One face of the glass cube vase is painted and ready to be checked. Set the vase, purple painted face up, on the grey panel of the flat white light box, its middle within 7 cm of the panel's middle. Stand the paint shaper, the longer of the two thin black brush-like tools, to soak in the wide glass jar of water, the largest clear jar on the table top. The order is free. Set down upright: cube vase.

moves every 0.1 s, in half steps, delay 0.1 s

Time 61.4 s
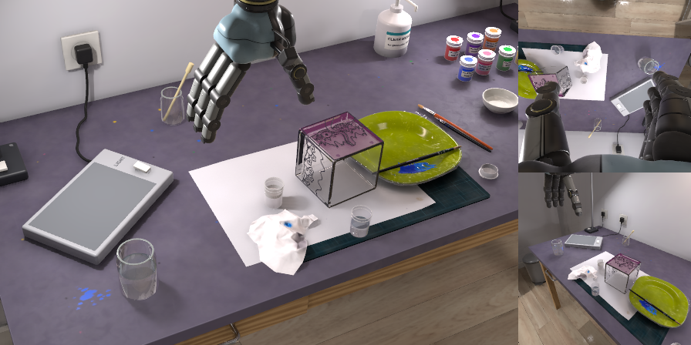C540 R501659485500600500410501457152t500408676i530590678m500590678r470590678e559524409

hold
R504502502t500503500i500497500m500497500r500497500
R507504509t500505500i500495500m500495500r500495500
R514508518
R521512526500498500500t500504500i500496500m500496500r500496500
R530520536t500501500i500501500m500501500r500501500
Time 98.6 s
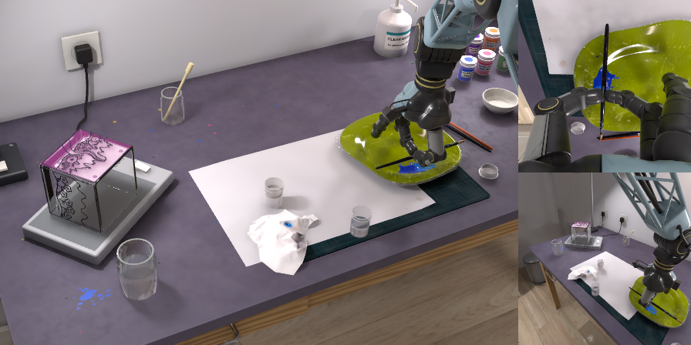C540 R588732549500600500458500591000t500486658i530603672m500509660r470602673e582589460

hold
hold
hold
R498496500498502504500
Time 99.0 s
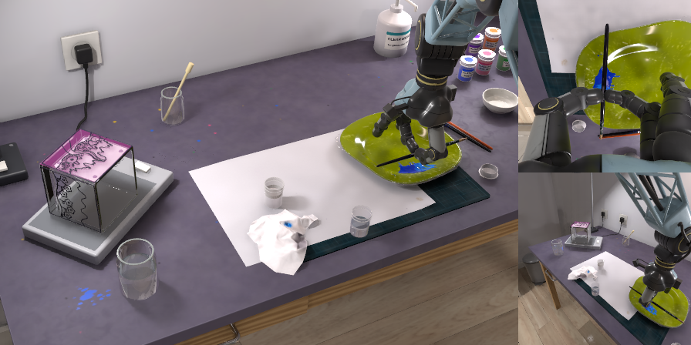C540 R588731549500600500458500591000t500486658i530601674m500509660r470601673e582588459

R498492502497502508500
R498488502495502511500
R496484500494500515500
R490478497492502521500
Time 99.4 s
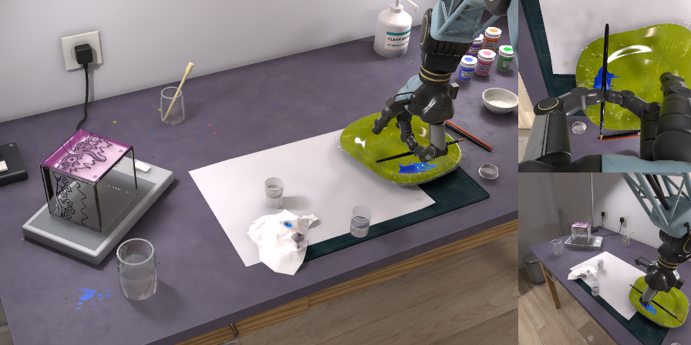C540 R587729549495600497460500591000t500486658i530601674m500509660r470601673e586588460

R490472497489502527500
R490470499489502529500
R492470499489504531500
R490470499487504531500
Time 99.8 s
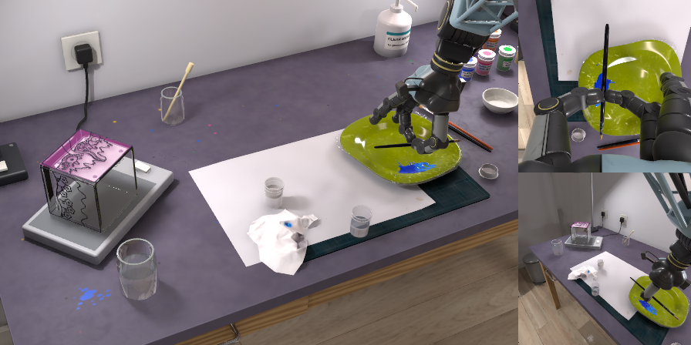C540 R585724548477597491460499592000t500486658i530601674m500509660r470601673e596589460

R490472497487502531500
R490474497489502529500
R490472497489504529500
R490472497487504531500
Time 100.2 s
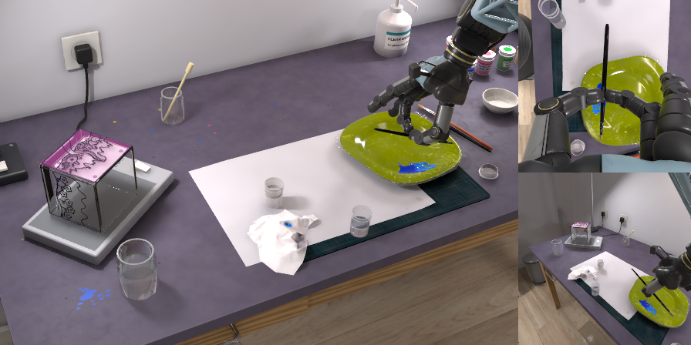C540 R582718548458589484463499593000t500486658i530601674m500509660r470601673e606594460

R488474497487502531500
R488474497489502531500
R488472497489502531500
R488472499487504531500
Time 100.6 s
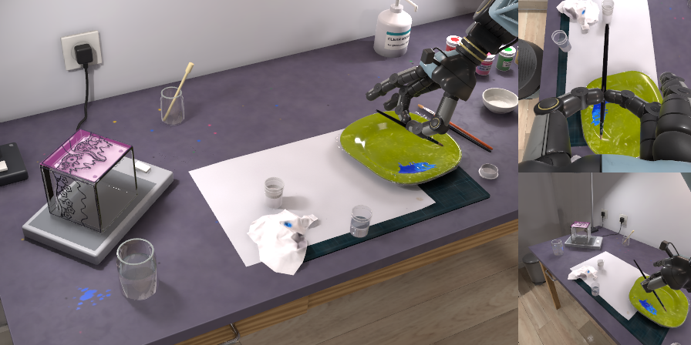C540 R579712547440577478464499593000t500486658i530601674m500509660r470601673e614602460

R488474501487504529500
R488478499489502525500
R492480497492502521500
R494488497494502515500
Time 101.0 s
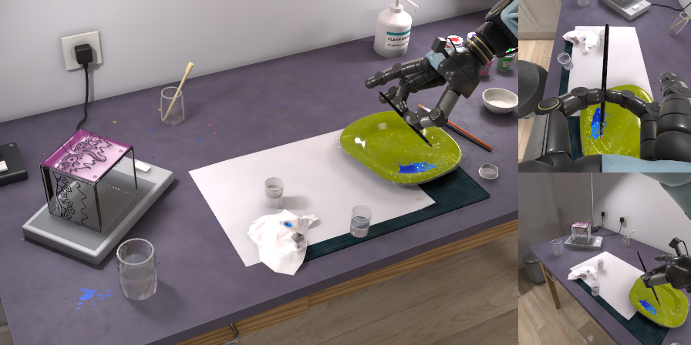C540 R577706547427563474466500594000t500486658i530601674m500509660r470601673e619611460

R496494500495500511500
R496498500
hold
hold
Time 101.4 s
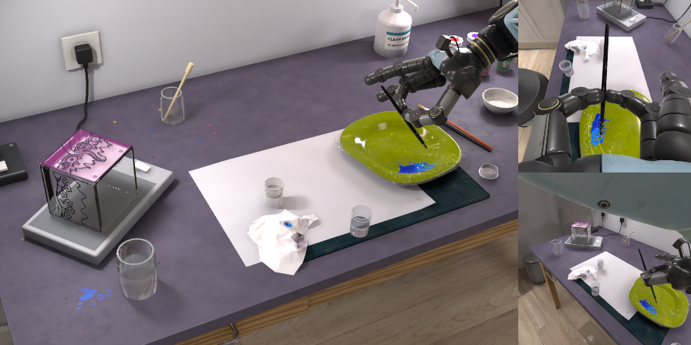C540 R576705547423558472466500594000t500486658i530601674m500509660r470601673e620616460

hold
hold
hold
R494498495500502500500
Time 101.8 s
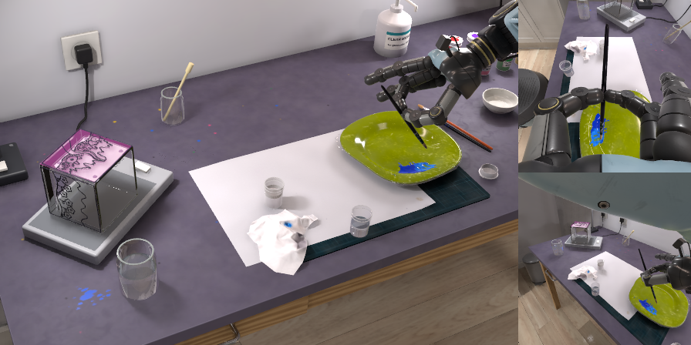C540 R576705547423557472466500594000t500486658i530601674m500509660r470601673e620616460

R487496493500502502500
R477490487500504502500
R470488483500506504500
R460484476500506504500
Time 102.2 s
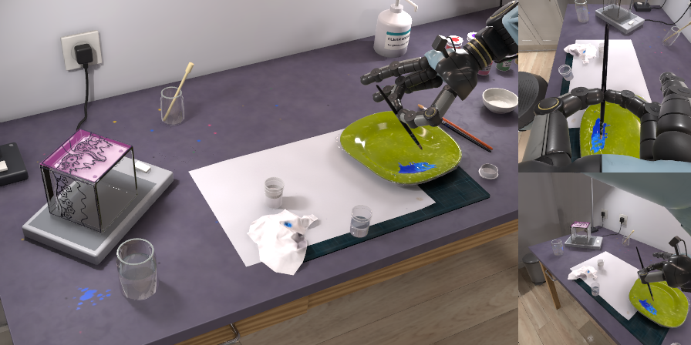C540 R572704545422556474468500595000t500486658i530601674m500509660r470601673e621612460

R455480471499508506500
R443474466499508508500
R436472461499510508500
R430472458497510508500
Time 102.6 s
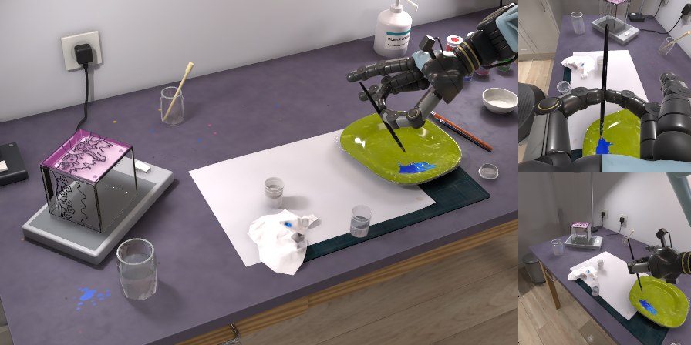C540 R562699539418552478473499596000t500486658i530601674m500509660r470601673e623600458

R428470456497512508500
R429470454497512508500e502440482
R429468454499512510500e500444482
R426472456499510510500e502454482
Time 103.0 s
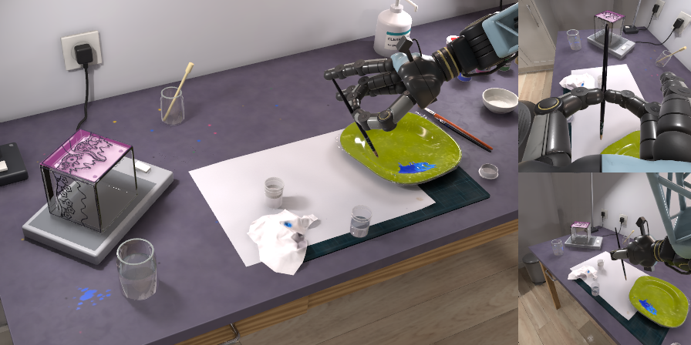C540 R547693530413547484482500598000t500486658i530601674m500509660r470601673e624587454

R428476458499510508500
R428478458499510508500
R426482458497510506500
R426488458497510506500
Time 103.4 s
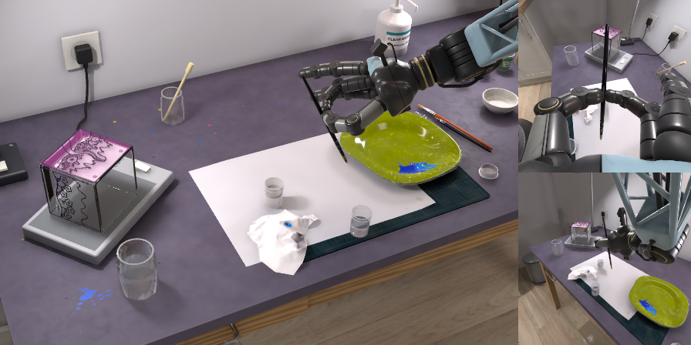C540 R532688521410542490489500599000t500486657i530601674m500509660r470601673e624579450

R426492458499510506500
R428496458502510504500
R426494456500508502500
R422494455500508502500
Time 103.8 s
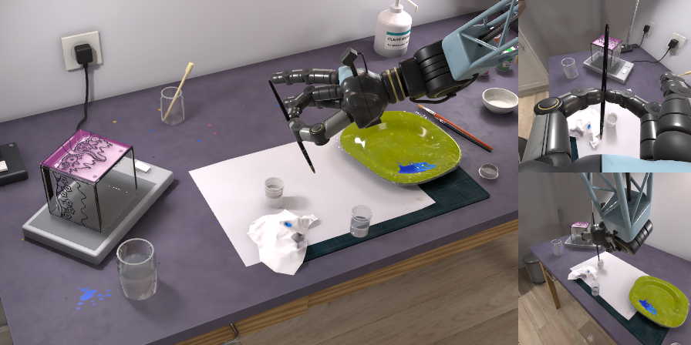C540 R516687513408539497496500600000t500486657i530601674m500509660r470601673e625576449

R422494455500508502500e494498501
R425496454500508504500e498502502
R423496453502508504500
R423498453502510502500
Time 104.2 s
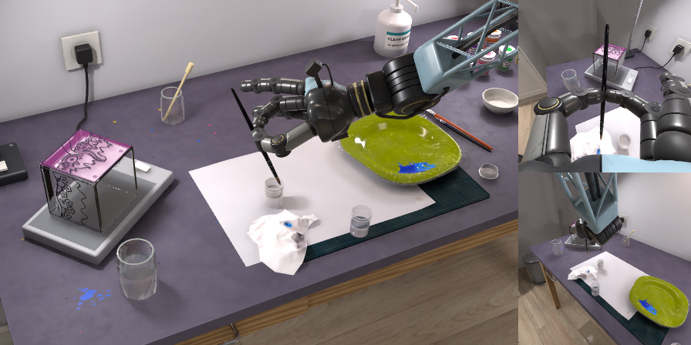C540 R500686503407537502502500600000t500486657i530601674m500509660r470601673e623575449

R426496456500510502500
R424496455500510502500
R422496459500508504500
R430496462502508504500e522570517
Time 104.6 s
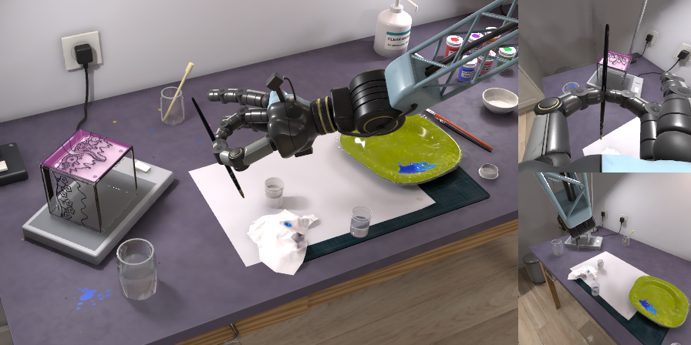C540 R484685494407536508509500600000t500486657i530601674m500509660r470601673e625581451

R441496465502508502500e527578515
R449496466500506502500e513564513
R453496469500506502500e479520512
R453498471500506502500e443470510
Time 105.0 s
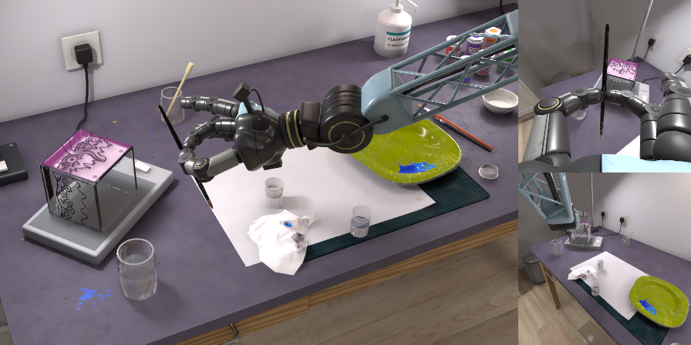C540 R472684487407534512513500599000t500486657i530601674m500509660r470601673e629595454

R451498470500506502500
R445496468500506502500
R436492463502508502500e395438503
R426492458502510502500e385442500
